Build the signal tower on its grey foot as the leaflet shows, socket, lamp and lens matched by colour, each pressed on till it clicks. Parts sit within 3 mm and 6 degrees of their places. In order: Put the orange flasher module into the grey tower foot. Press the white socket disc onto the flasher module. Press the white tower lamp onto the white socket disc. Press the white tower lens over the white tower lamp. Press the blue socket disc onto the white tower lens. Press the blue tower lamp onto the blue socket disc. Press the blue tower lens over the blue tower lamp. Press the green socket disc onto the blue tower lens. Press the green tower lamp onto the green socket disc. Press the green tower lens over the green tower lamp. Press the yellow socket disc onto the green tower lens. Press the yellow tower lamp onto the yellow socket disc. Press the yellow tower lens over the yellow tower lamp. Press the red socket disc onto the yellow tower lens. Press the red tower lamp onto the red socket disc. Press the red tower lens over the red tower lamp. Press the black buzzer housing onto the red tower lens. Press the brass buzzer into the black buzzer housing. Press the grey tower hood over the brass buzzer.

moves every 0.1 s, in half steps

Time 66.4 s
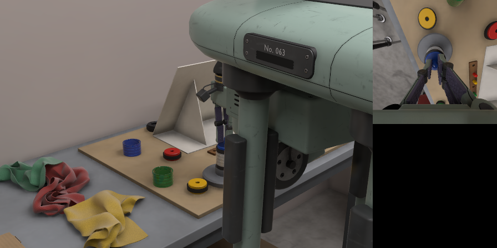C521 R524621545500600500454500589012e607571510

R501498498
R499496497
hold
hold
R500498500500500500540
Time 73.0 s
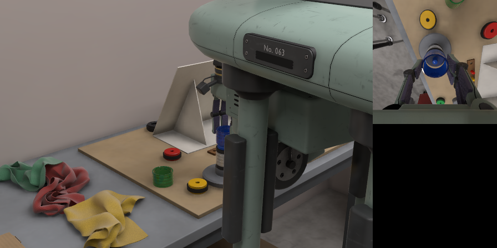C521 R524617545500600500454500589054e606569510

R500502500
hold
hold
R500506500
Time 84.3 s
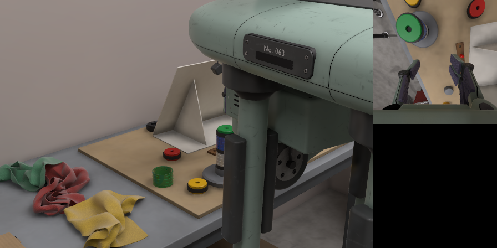C521 R534610565499600500454500589069e603565511

R540532594
R537538595
R532542593
R530548592
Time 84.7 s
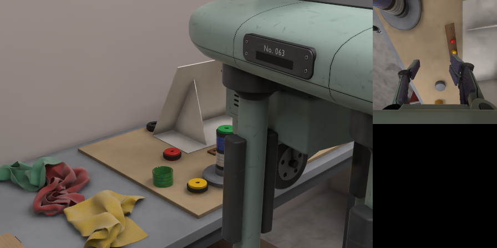C521 R543618588499600499454500589069e599570519

R527550588
R526554590
R521556586
R515554575
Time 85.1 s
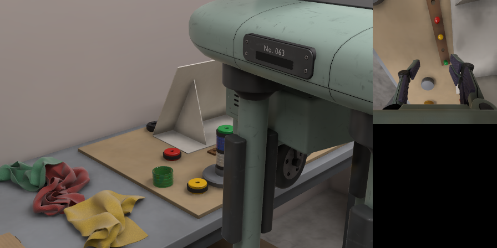C521 R548629607499600499454501589069e590577528

R509546558
R504534538
R503522520503500499500
hold
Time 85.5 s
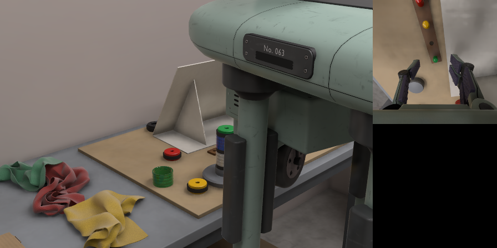C521 R549637616499600499454500589069e584582533

R499502502
hold
hold
R498510499500500500460
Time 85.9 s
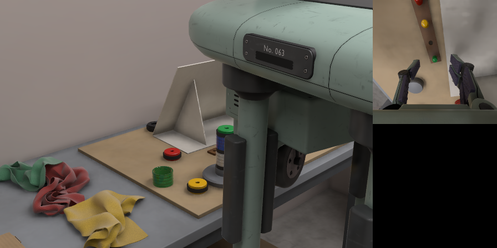C521 R549637616500600500454500589069e584582533

R497520501500500500460
R499530502500500500460
R500532500500500500461
R500524500
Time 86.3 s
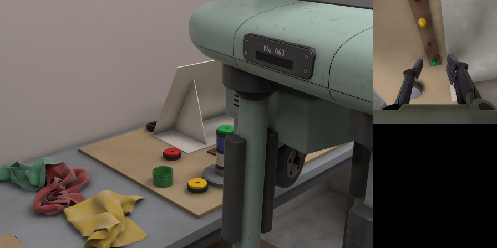C521 R549643617500600500454500589050e585585533

R500512500
R500504500
hold
hold
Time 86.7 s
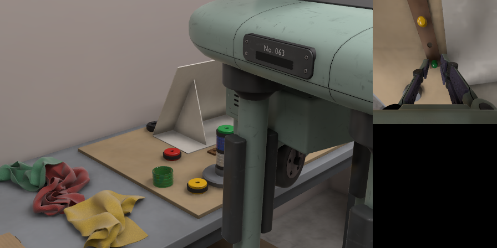C521 R549645617500600500454500589026e585585533

hold
hold
R500500500500500500480
hold
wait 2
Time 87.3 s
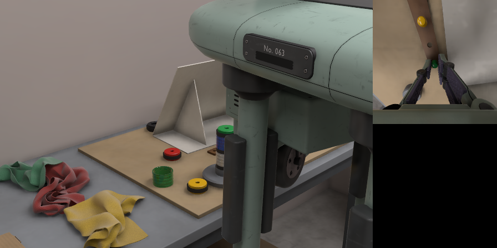C521 R549645616500600500454500589014e585585533

hold
hold
hold
hold
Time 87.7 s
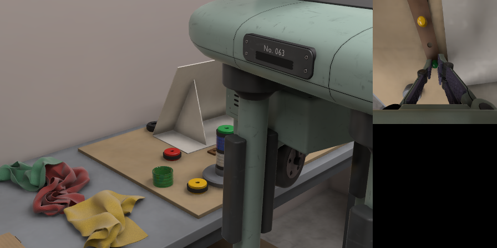C521 R549645616500600500454500589013e585585533

R498488499
R497468497
R493446480
R488428456
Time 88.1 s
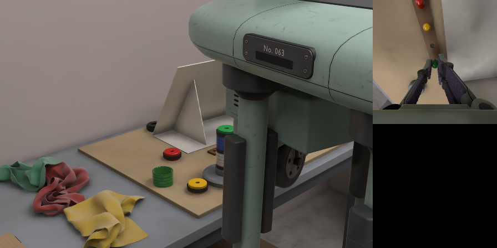C521 R548638615500600500454500589013e586582532

R481422434
R476428421
R471434413
R471442411
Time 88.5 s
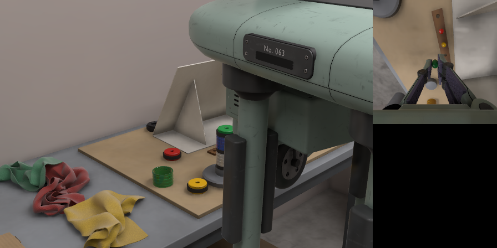C521 R543621596500600501454499589013e594573524

R468446407
R467450407
R465456404
R464460401
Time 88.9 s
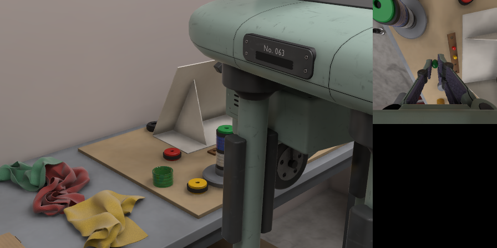C521 R537611578500600501454499589012e600566515

R463464401
R461470400
R460480402
R461490409
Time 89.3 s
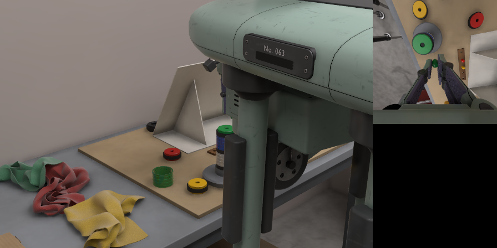C521 R528605554500600501454499589012e603560508

R470500430
R479512455
R487514478
hold
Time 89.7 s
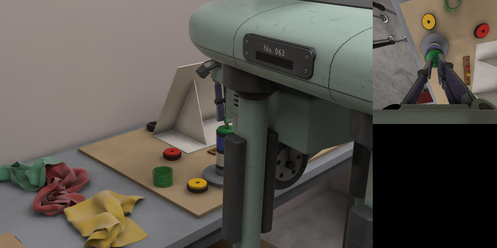C521 R524606545500600500454500589012e604559506

R499502497
hold
hold
R502506501
R502514501
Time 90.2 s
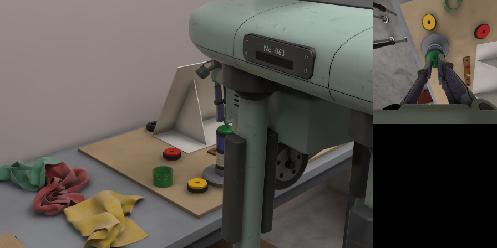C521 R524607545500600500454500589012e604560506

R500518500
R498516499
R500514500
R500518500
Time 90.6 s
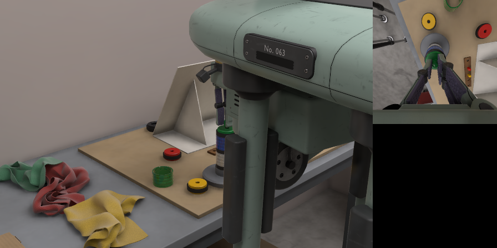C521 R524609545500600501454500589012e605561507

R500518500
hold
R500508500
R500502500
R500500500
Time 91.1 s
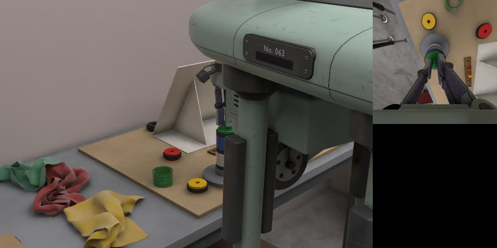C521 R524609545500600500454500589012e605561507

hold
hold
R498498499
hold
R500496500
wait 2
R500498500500500500540
R500500500500500500540
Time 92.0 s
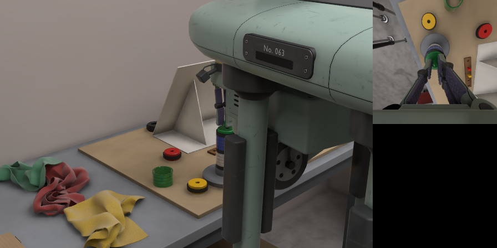C521 R524609545500600500454500589014e605561507

R500500500500500500540
R498498499500500500540
R496492499500500500540
R491492496500500500538
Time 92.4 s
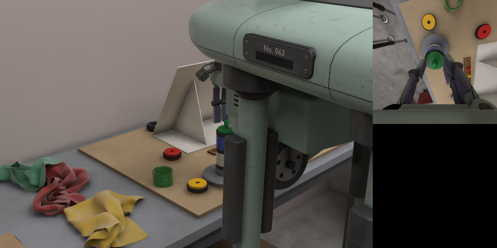C521 R524608545500600500454500589041e604560507

R471510491
R451530487
R435546485e465510549
R427552483e459530563
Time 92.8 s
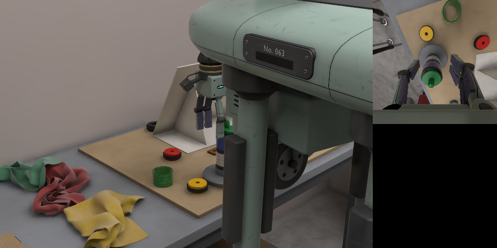C521 R514614542500600500454500589070e599561513

R422556484e450528566
R419556487
R419552491
R418550495
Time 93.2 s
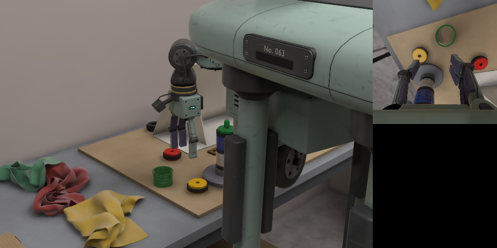C521 R494627539501600500454501589070e586564527

R425544498
R437538500
R455526504
R473516504
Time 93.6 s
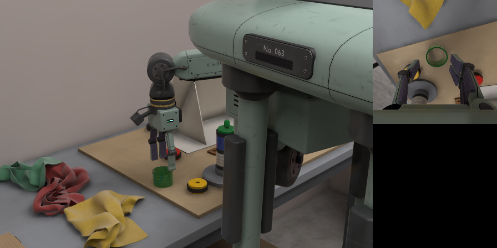C521 R483634539501600500454501589070e573566535

R486508503
hold
hold
hold
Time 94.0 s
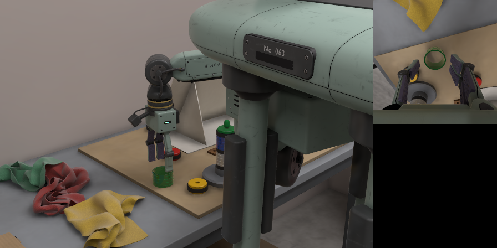C521 R481635539500600500454500589070e571567536

R500524500500500500494
R499546502
R499542502
R500526500
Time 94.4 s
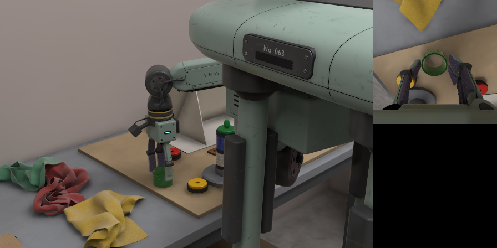C521 R481642540500600500454500589064e571570537

R500512500
hold
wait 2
R500500500500500500481
hold
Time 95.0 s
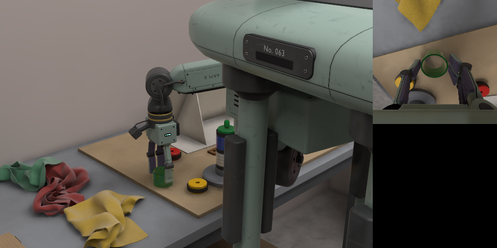C521 R481644540500600500454500589063e571571538

hold
hold
hold
hold
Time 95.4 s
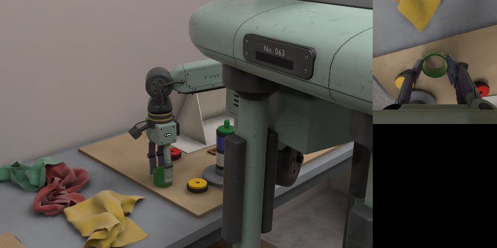C521 R481644540500600500454500589054e571571538

hold
hold
R501490498
R503470499
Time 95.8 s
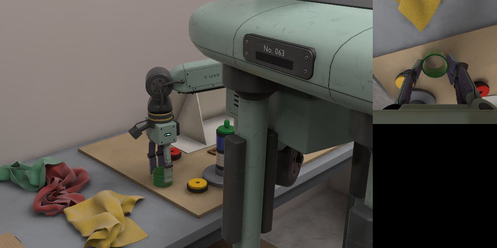C521 R481643540500600500454500589054e571570538

R509444499
R522422500
R535408499
R544408498
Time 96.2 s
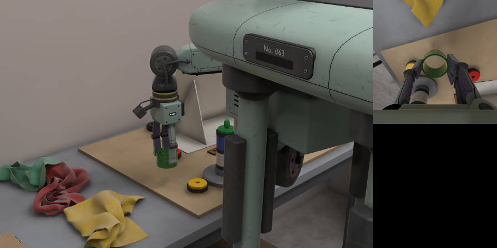C521 R485627539500600500454499589054e576564533

R553410502e545488469
R561416503e552498467
R571424507
R579430508
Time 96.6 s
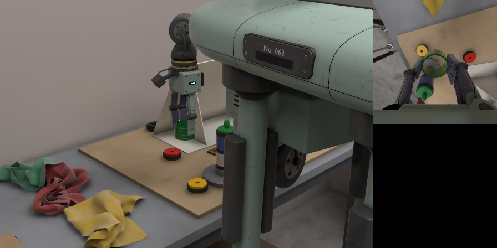C521 R497610540499600500454499589054e587561525

R584442512
R592454518
R589480519
R573514517
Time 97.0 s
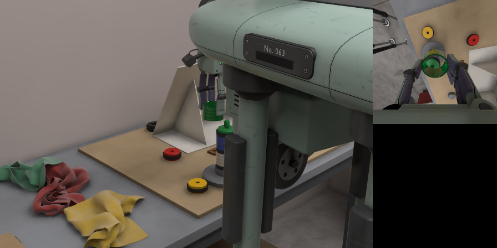C521 R517599544499600500454500589054e599563514

R551532512e534518469
R524534505e518500477
R504524501
R500512500
